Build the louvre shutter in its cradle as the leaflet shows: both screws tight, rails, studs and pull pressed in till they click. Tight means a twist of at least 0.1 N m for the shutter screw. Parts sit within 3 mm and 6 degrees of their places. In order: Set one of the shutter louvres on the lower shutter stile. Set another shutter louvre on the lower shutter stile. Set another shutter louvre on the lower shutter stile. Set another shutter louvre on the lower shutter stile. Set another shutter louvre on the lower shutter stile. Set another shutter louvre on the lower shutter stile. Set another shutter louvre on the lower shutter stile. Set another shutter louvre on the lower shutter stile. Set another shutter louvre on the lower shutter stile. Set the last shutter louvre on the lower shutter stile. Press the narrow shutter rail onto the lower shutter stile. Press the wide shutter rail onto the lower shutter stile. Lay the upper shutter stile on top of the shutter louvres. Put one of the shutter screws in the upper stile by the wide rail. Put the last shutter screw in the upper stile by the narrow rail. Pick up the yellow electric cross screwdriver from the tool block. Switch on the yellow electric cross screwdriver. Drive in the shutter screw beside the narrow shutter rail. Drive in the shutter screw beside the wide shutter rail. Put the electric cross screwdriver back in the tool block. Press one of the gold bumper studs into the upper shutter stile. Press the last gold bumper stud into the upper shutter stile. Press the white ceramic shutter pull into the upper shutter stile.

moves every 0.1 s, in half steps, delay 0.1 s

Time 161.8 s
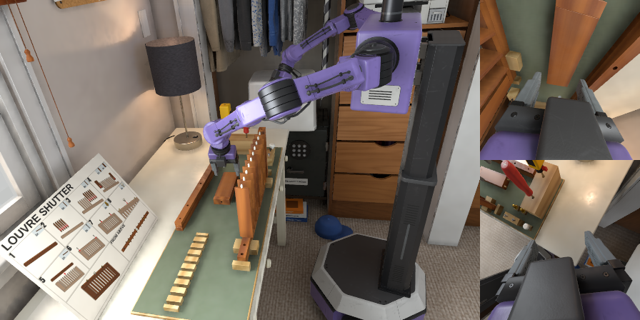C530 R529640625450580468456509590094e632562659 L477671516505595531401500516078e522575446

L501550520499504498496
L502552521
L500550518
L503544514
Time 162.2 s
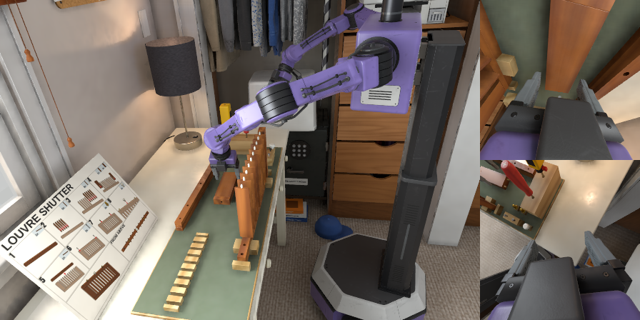C530 R529640625450580468456509590094e632562659 L478680519506595530402501518074e521580451

L503530510
hold
hold
L500500500499500503460
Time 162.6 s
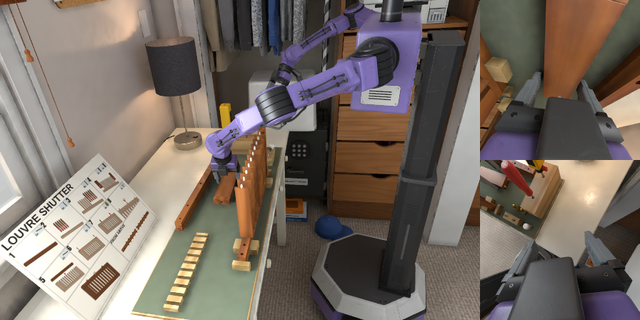C530 R529640625450580468456509590094e632562659 L478684520506595530402501517072e520582453

L500500500500500500460
L500500500500500500460
L500500500500500500490
L500496500500500500490
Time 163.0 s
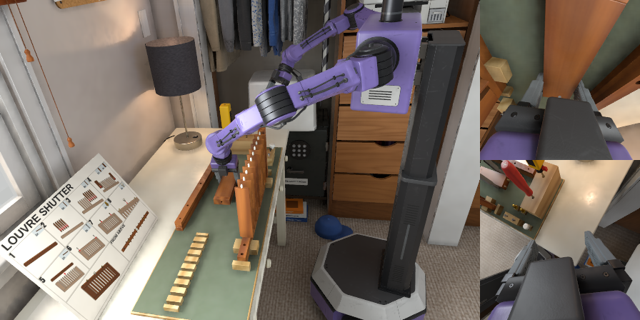C530 R529640625450580468456509590094e632562659 L478684520506595530402501517060e520582454

L500476500500500500490
L499454498498502501500
L499438494491502505500
L502434490482504509500
L499436485471506513500
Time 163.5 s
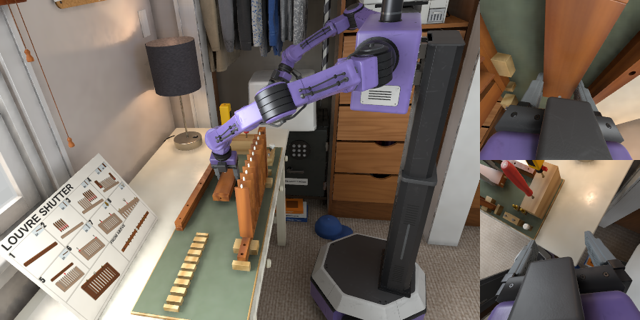C530 R529640625450580468456509590094e632562659 L478677520505596528402499518060e520576451

L499440480462508518500
L497442472458510518500
L497440465454510520500
L495436457454512520500
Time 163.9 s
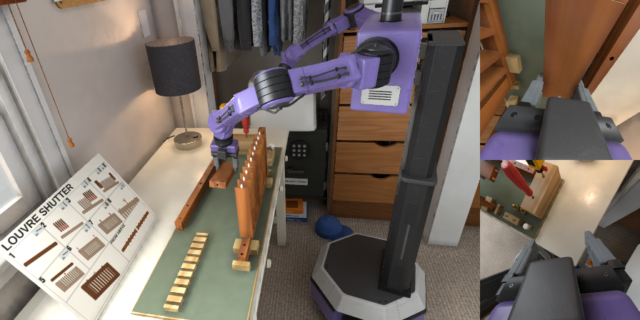C530 R529640625450580468456509590094e632562659 L477667516496600509403494523060e519566453

L496432450454512520500
L495428444453514518500
L497424438455514517500
L496422432454516515500
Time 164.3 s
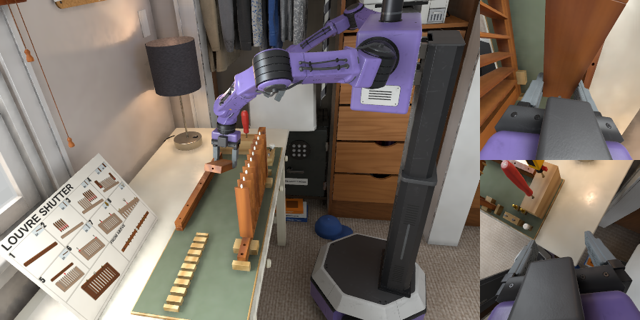C530 R529640625450580468456509590094e632562659 L477656508485598484406491532060e520555456

L496420425454516515500e514438501
L494418417454518515500
L495416410453518514500
L494416404453518514500
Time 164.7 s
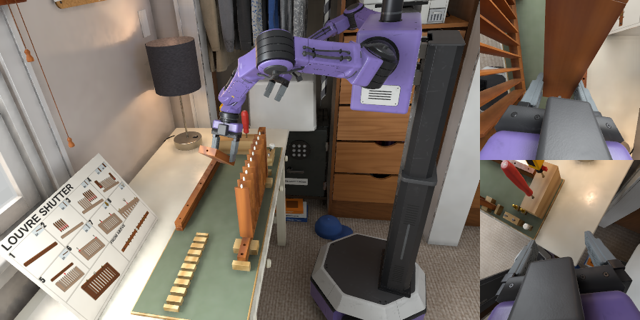C530 R529640625450580468456509590094e632562659 L476641494472588460411492545060e523545455

L494416399454520511500
L493416393454522511500
L492418387456524510500
L493422379456524510500
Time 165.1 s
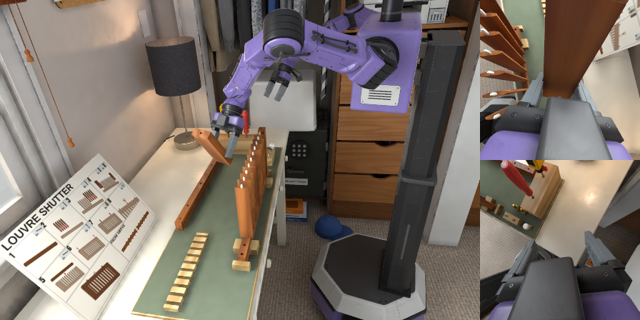C530 R529640625450580468456509590094e632562659 L475629479462575446417498556060e529534451

L492426375456524507500
L492434370458526506500
L490440367460530505500
L490450362462532505500
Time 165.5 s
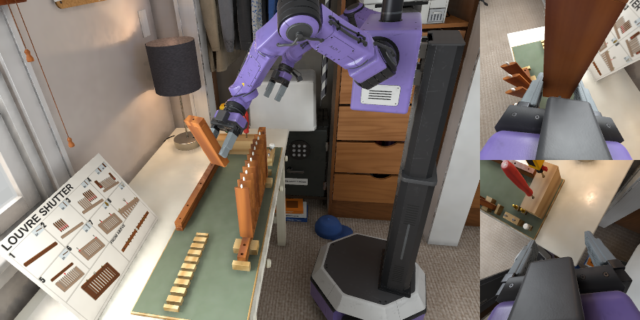C530 R529640625450580468456509590094e632562659 L473617456449558436428511568060e538525445

L490460362463534504500
L492476362466536504500e557468472
L493492363470538503500e543466495
L498512368474542502500e522472516
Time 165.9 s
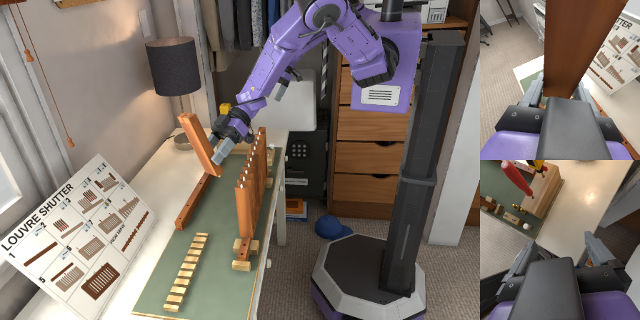C530 R529640625450580468456509590094e632562659 L472612436436546438440522577060e548519439

L502530376480544501500e500484525
L511550392487546500500e479506516
L518568406493548499500e463530504
L529586430500548500500e450554491
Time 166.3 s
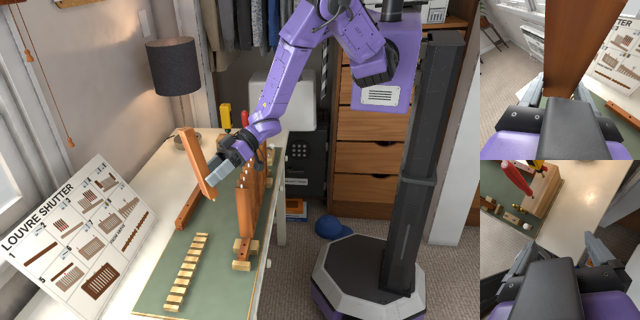C530 R529640625450580468456509590094e632562659 L472617417422539451461530587060e546519442

L537600451505548502500e453574471
L547608477513548502500e468588444
L554610499518546504500
L560610518523544506500
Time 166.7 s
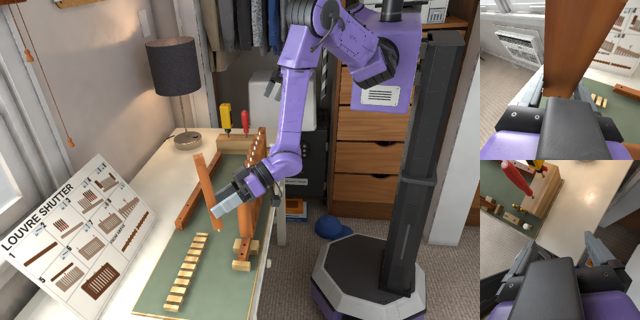C530 R529640625450580468456509590094e632562659 L477634409411539476486527595060e540532434

L563606534527542508500
L561602547530540509500
L553594553531536511500
L537578548528530510500
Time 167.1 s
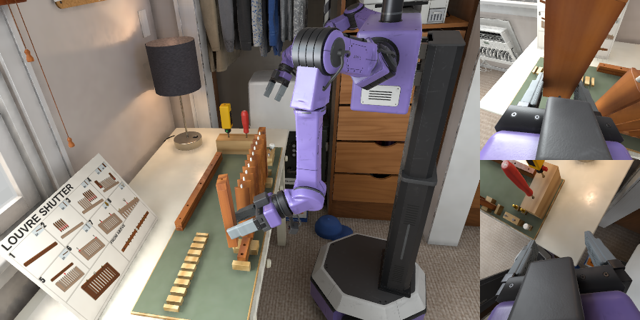C530 R529640625450580468456509590094e632562659 L488653416407536506510510599060e543550421

L521560536523522508500
L511534521
L505516509
L502504504
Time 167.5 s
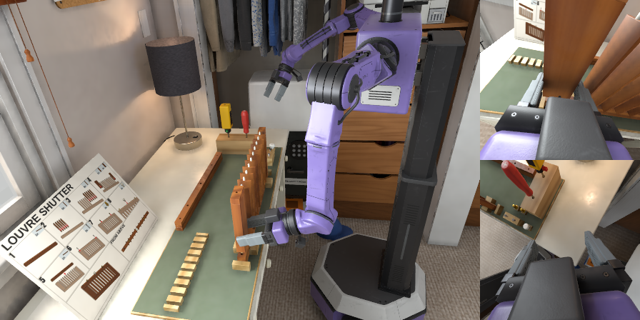C530 R529640625450580468456509590094e632562659 L491661421407531518520500598060e547560415

hold
hold
hold
L498504501
L496508502
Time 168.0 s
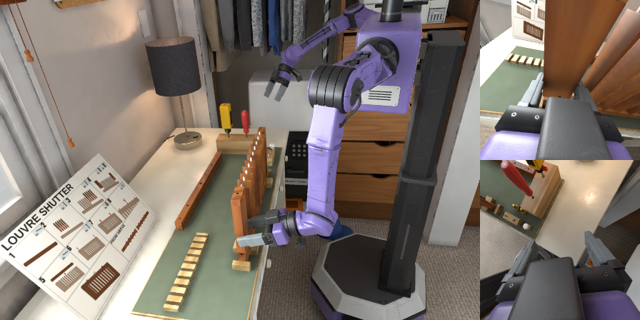C530 R529640625450580468456509590094e632562659 L491661421407531519520500598060e548560415

L497514504
L498518501
hold
L502508499
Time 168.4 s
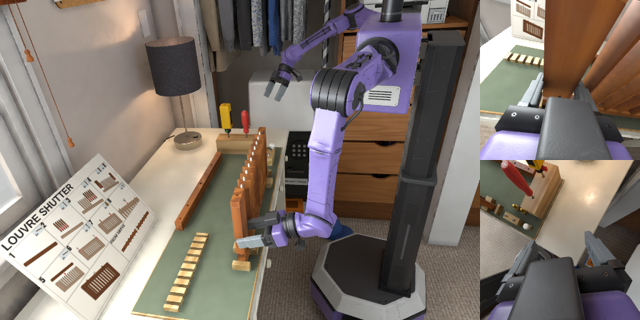C530 R529640625450580468456509590094e632562659 L490664422407531519520500598060e549563414

hold
hold
hold
L500504500
L500510500
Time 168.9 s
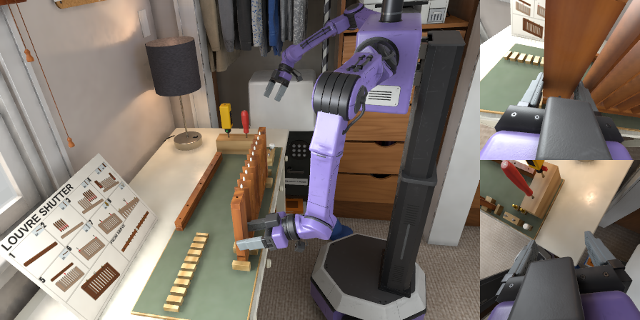C530 R529640625450580468456509590094e632562659 L490664422407531519520500598060e549564414

L500514500
L500514500
hold
hold
